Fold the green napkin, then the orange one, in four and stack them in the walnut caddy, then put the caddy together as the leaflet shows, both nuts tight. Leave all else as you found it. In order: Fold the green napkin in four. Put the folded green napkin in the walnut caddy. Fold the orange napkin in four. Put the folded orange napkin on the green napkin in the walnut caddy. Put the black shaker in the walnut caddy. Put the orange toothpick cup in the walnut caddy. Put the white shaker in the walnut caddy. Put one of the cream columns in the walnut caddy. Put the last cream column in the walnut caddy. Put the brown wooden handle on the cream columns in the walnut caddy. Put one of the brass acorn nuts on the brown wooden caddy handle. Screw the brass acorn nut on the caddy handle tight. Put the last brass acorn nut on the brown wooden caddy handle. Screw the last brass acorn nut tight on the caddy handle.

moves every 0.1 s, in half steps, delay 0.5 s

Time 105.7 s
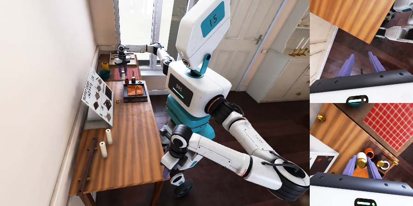C540 R446678557499600500576501565039e521608553 L531666328500600500569500573055e598597294

R532584511e522520495 Le500500500
R510576504e504520499
R503552501
R500524500
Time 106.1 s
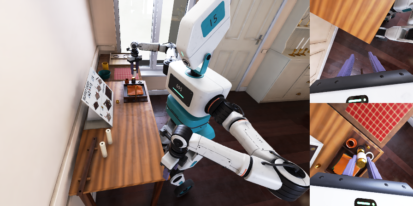C540 R471675566499600500576500565039e546607554 L531667328500600500569500573055e598597294

R500506500
hold
hold
R500502500
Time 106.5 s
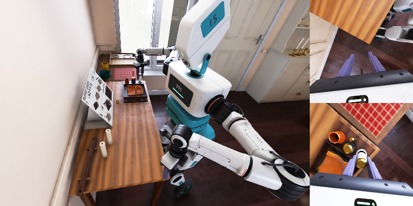C540 R481691569500600500576500565039e553611553 L531667328500600500569500573055e598598294

R502506499
R502508499
R500510500
R500510500
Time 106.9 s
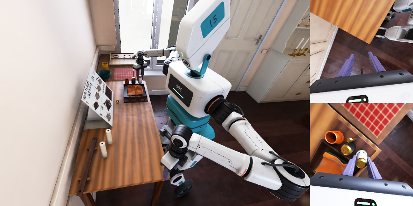C540 R481694569500600500576500565039e553611553 L531667328500600500569500573055e598598294

R499510498
R499510498
R500510500
R500508500500500500514
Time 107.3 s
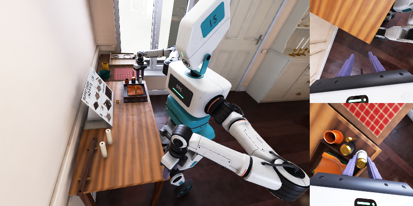C540 R481695569500600500576500565039e553612553 L531667328500600500569500573055e598598294

R500504500500500500511
hold
hold
hold
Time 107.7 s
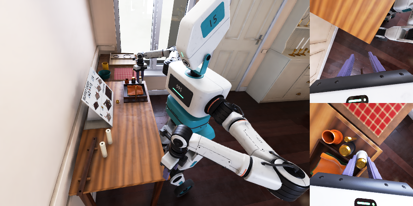C540 R481698569500600500576500565039e553612553 L531667328500600500569500573055e598598294

hold
hold
hold
R500478500
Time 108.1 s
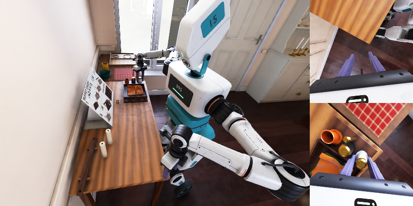C540 R481699569500600500576500565052e552612553 L531667328500600500569500573055e598598294

R500452500e512492497
R500424500e510486498
R499404498500500500496e510476498 Le500498500
R497394482e506470498
R492394460e502476499
R485422426499500498506
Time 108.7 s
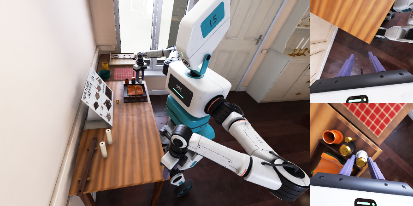C540 R481695569500600500576500565050e553612553 L531667328500600500569500573055e598598294

R480458396
R476484380
R476494376e464504508
R475498374
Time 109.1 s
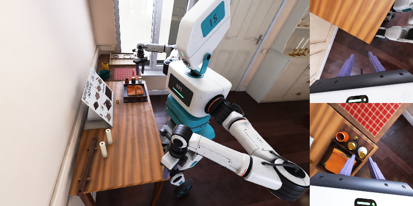C540 R481674566499600500576500565050e555607552 L531667328500600500569500573055e598597294

R475498374
R475500374
R475500374e408508502
R473498375498500501500
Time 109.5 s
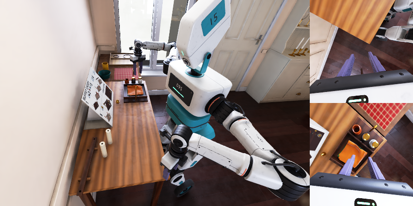C540 R476665544500600501576499565046e552603553 L531667328500600500569500573055e598596294

R474498377
R476498376
R476498376
R474498377
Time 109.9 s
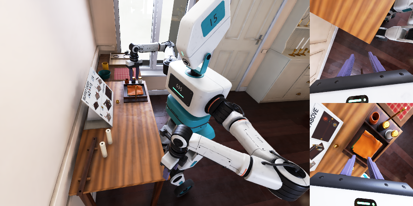C540 R471665517500600501576499565046e538603554 L531667328500600500569500573055e598597294

R474498377
R476498376
R476498376e394516407
R474498377e406508400
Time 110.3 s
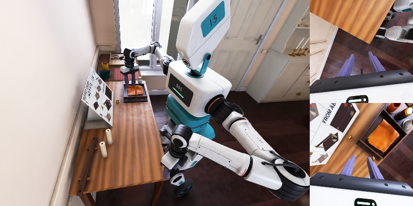C540 R466664490500600501576500565046e513606551 L531667328500600500569500573055e598597294

R476498376
R476498376
R474498377
R474498377
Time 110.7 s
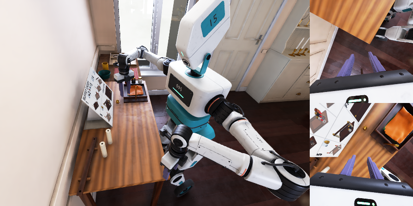C540 R460664463500600501576499565046e485611536 L531667328500600500569500573055e598597294

R474498377
R474498377
R475502379
R478518392
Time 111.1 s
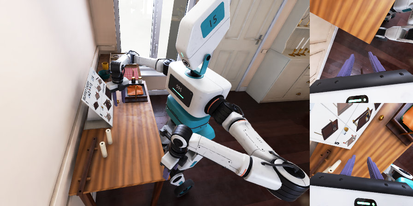C540 R455663436501600501576499565046e466612511 L531667328500600500569500573055e598598294

R479534411
R485544446
R493544477
R497528497
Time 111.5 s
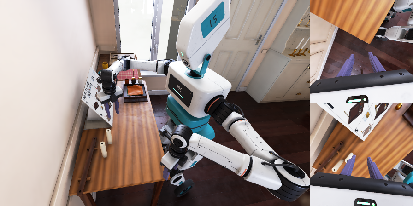C540 R450663409501600501576499565046e458612484 L531667328500600500569500573055e598598294

hold
hold
R498500501
R498504501
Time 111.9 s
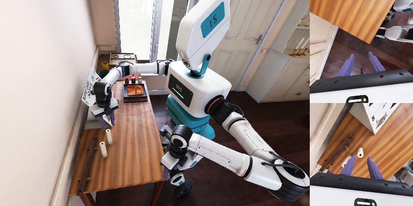C540 R447670392501600501576499565046e459613466 L531667328500600500569500573055e598598294

R494516502
R493532503
R493546503
R496552501
R500556500
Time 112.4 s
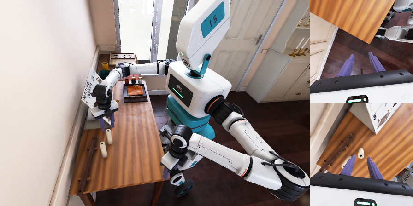C540 R447672392500600500576500565046e459615466 L531667328500600500569500573055e598598294

R500556500
R500550500
R499538498
R500522500
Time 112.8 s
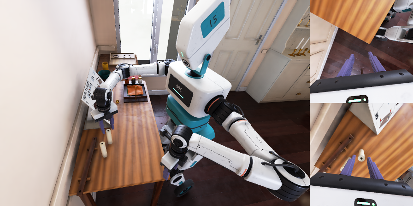C540 R445679393500600500576500565046e459618466 L531667328500600500569500573055e598598294

hold
hold
R500500500500500500460
R500500500500502500460
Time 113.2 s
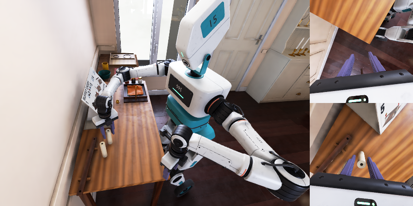C540 R445691393500600500576500565046e460624467 L531667328500600500569500573055e598598294

R500500500500500500460
hold
R500500500500500500469
hold
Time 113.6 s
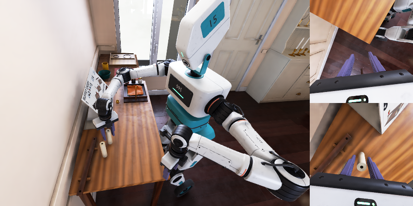C540 R445693393500600500576500565046e460625467 L531667328500600500569500573055e598598294

hold
hold
hold
hold
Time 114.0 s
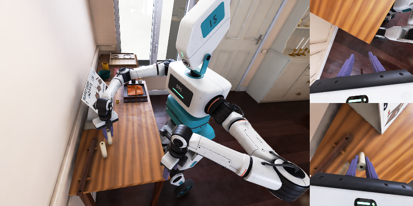C540 R445693393500600500576500565026e460625467 L531667328500600500569500573055e598598294

hold
R501480508
R503458523
R505450556500502500500
R508456589500504500500
R511464612500506500500
R513470624501506497500
R514474630501506497500
R514476630
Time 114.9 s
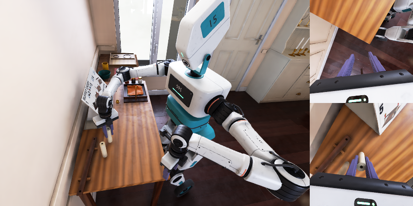C540 R446689395500600500576500565026e460623469 L531667328500600500569500573055e598598294

R514476630501504497500e547476617
R514476630503506497500e557476611
R514476630502506499500e569476608
R514476630502506499500e580476603
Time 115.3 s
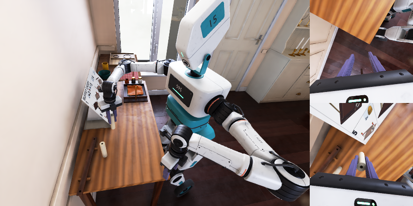C540 R448681418499600499579502562026e460620492 L531667328500600500569500573055e598598294

R513474628
R511474629501504497500
R514476630501506497500
R513474628502506499500
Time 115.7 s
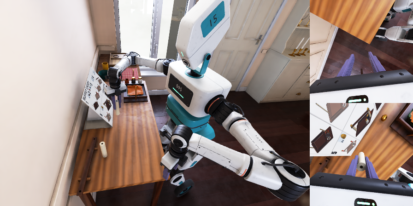C540 R450675446499600499581501559026e470616519 L531666328500600500569500573055e598597294

R513474628502506499500
R513474628502506499500e597490538
R513474628502504499500
R510476627502504499500
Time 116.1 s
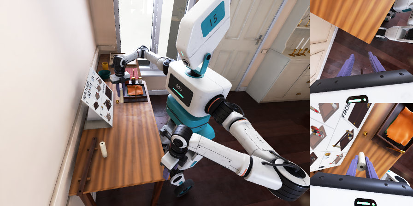C540 R453670474499600499583501556026e490610540 L531667328500600500569500573055e598597294

R513476628502506499500
R512474627503506501500
R512474627503506501500e545498504
R511476629502504499500e537482500
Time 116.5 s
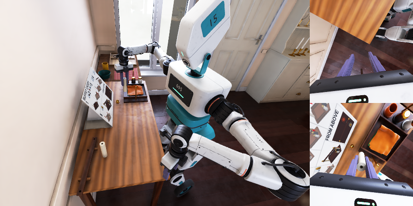C540 R456664502500600499585501552026e513606551 L531667328500600500569500573055e598597294

R511476629502504499500
R512474627502506499500e516464496
R509478619503506501500
R508486607503504501500
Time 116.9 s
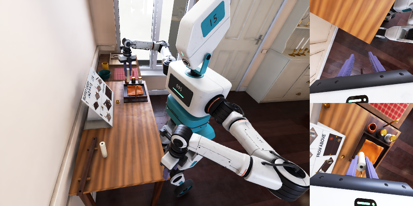C540 R458659530500600499587501549026e529604554 L531667328500600500569500573055e598597294

R506500579
R503514551502502499500
R499512524
hold
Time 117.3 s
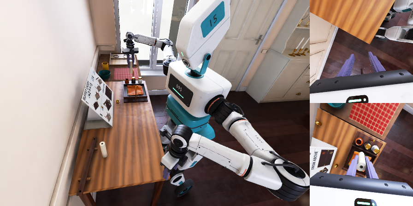C540 R461654555500600499589500546026e535599554 L531667328500600500569500573055e598597294

hold
R499500498
hold
R502504499501500502500
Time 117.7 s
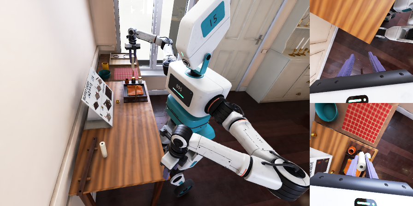C540 R463653576500600499590500543026e533597554 L531667328500600500569500573055e598597294

R504508499
R504510499
R502512499
R500512500
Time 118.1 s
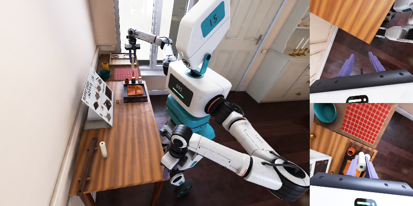C540 R463653577500600500590500543026e533597554 L531667328500600500569500573055e598597294

R500510500
hold
hold
R500500500
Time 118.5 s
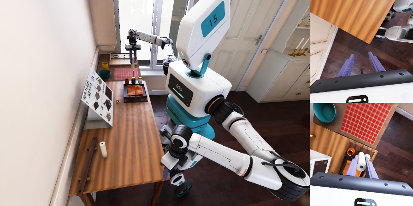C540 R463655577499600500590501543026e534598554 L531667328500600500569500573055e598597294

hold
R500504500
R500522500
R500542500
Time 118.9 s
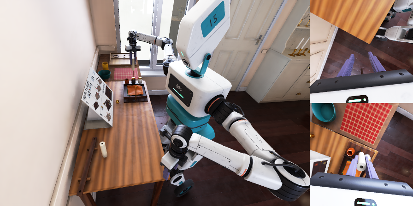C540 R463657577499600500590501543026e535598554 L531667328500600500569500573055e598597294

R500556500e505518502
R500566500
R500566500
R500566500
R500564500
R500562500
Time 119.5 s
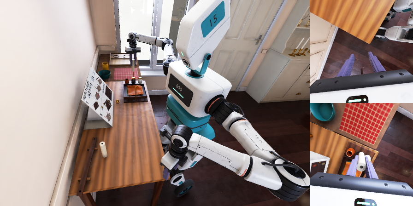C540 R463661577499600500590501543025e535599554 L531667328500600500569500573055e598597294

R500548500
R499534498e498512501
R500526500
R500520500500500500515
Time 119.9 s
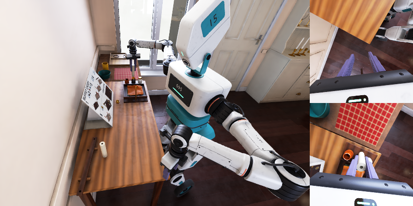C540 R463676577500600500590500543026e535602554 L531667328500600500569500573055e598597294

R500512500
hold
hold
hold
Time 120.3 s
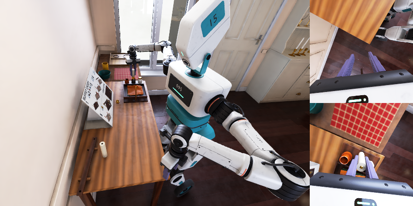C540 R463687577499600500590501543026e534604555 L531667328500600500569500573055e598597294

hold
hold
hold
hold
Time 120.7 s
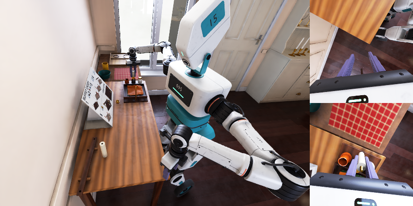C540 R463690577499600500590501543026e533605555 L531667328500600500569500573055e598597294

hold
R500478500
R500452500
R499424498
R498410486500500500506e514488498
R495430446
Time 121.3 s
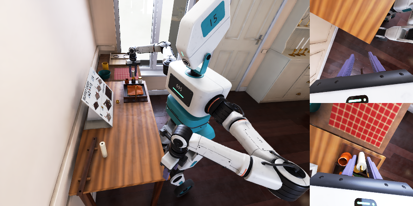C540 R463690577499600500590501543041e533605555 L531667328500600500569500573055e598597294

R490462405
R486484380
R488496373e494502500
R488500373
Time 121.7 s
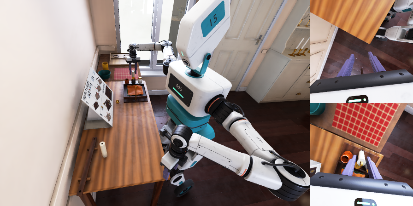C540 R463683577499600500590501543041e535602554 L531667328500600500569500573055e598597294

R486500374
R487500372
R487500372e447510498
R488500373e432516493
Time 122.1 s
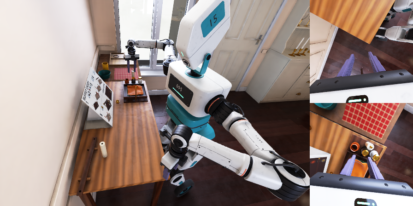C540 R461670559499600501590500543047e537600554 L531667328500600500569500573055e598597294

R488500373e422520488
R488500373
R486500374
R488502373
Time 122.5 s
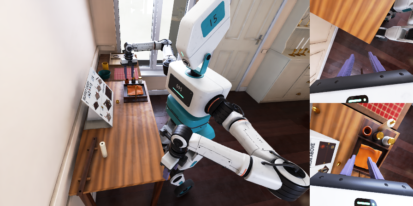C540 R459670532499600501590500543047e531600554 L531667328500600500569500573055e598597294

R486500374
R488500373
R488500373
R486498374e400522413
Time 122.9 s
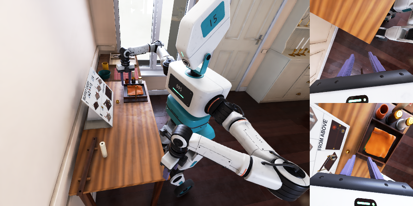C540 R456669504499600500590501543047e515604552 L531666328500600500569500573055e598597294

R487498376e412520404
R487498376e420518397
R490502373e431512392
R488500373
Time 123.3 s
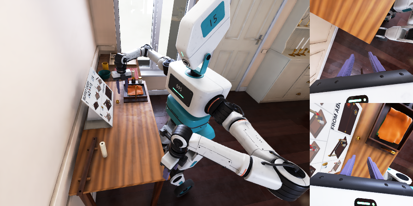C540 R454670476500600500590500543047e491610541 L531667328500600500569500573055e598597294

R488498373
R489502375
R486500374
R486500374
